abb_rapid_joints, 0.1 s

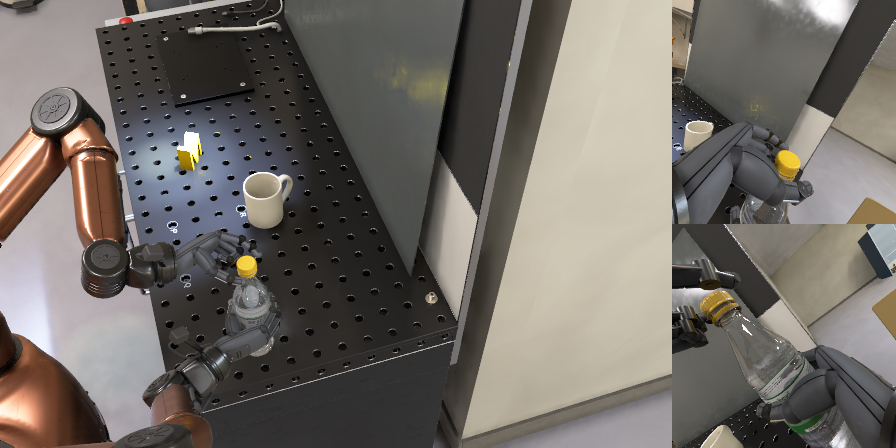R joints 19 60 30 128 -26 -70 48, 502 55 174, 36 93 0, 93 -36 0, 40, tips 13 11 105, 17 65 105, 3 62 105, -11 65 103. L joints 37 58 79 139 31 -92 1, 497 38 288, 76 -58 -29, -60 -80 0, 32, tips 14 -8 104, 14 -67 105, 5 -38 55, -8 -35 51. Torso joints 130. Camera 398 -735 1260, 20 63 -75, 95 -31 0
T_ROB_R: MoveAbsJ [19.4,59.5,30.5,128.1,-25.6,-70.1,47.6], vmax, fine, tool0;
T_ROB_R: g_MoveTo 40.2;
T_ROB_R: Set_thumb [13.1,10.8,105.5];
T_ROB_R: Set_index [17.4,65.5,105.0];
T_ROB_R: Set_middle [3.2,61.9,105.5];
T_ROB_R: Set_ring [-11.1,65.2,102.7];
T_ROB_L: MoveAbsJ [37.0,58.0,78.8,138.7,31.0,-92.2,0.9], vmax, fine, tool0;
T_ROB_L: g_MoveTo 32.1;
T_ROB_L: Set_thumb [14.2,-7.6,104.0];
T_ROB_L: Set_index [13.7,-66.8,105.1];
T_ROB_L: Set_middle [5.1,-37.8,55.3];
T_ROB_L: Set_ring [-8.3,-34.7,50.6];
Set_torso [129.9];

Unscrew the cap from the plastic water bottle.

T_ROB_R: MoveAbsJ [21.6,58.0,30.2,126.0,-33.8,-62.4,52.8], vmax, fine, tool0;
T_ROB_R: g_MoveTo 25.6;
T_ROB_R: Set_thumb [16.3,40.8,100.7];
T_ROB_R: Set_index [17.0,43.1,100.6];
T_ROB_R: Set_middle [4.1,50.5,102.0];
T_ROB_R: Set_ring [-9.9,57.8,101.0];
T_ROB_L: MoveAbsJ [47.2,57.5,82.7,139.4,28.1,-74.1,-5.3], vmax, fine, tool0;
T_ROB_L: g_MoveTo 35.3;
T_ROB_L: Set_thumb [13.5,-7.7,104.6];
T_ROB_L: Set_index [12.7,-71.8,105.1];
T_ROB_L: Set_middle [5.1,-37.8,60.3];
T_ROB_L: Set_ring [-8.3,-34.2,53.9];
